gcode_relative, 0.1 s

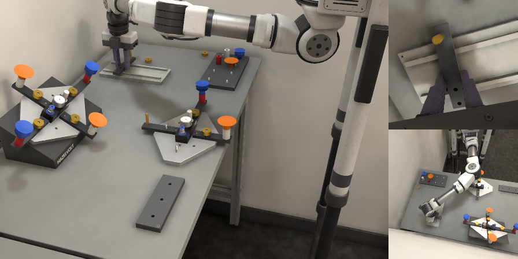R 868 -162 895, 0 -1 -100, -100 4 0, 23. Base. Camera 214 1105 1573, 25 -79 -56, -96 -29 -1

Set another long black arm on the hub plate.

G91 G1 X-1.7 Y1.7 Z10.0 A0.0 B0.1 C-0.5 S0.3
